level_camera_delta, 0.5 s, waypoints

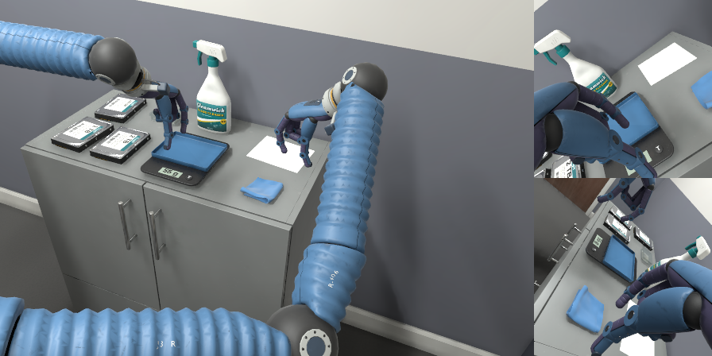R 97 549 831, -8 99 6, -82 -10 57, 30, tips 16 9 144, 15 74 142, 6 34 79, -9 32 71. L -184 541 875, 19 98 -7, -36 1 -93, 37, tips 16 -4 144, 15 -78 142, 6 -34 80, -9 -31 70. Camera 1502, 3 60 80, 100 -5 0

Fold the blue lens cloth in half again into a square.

done
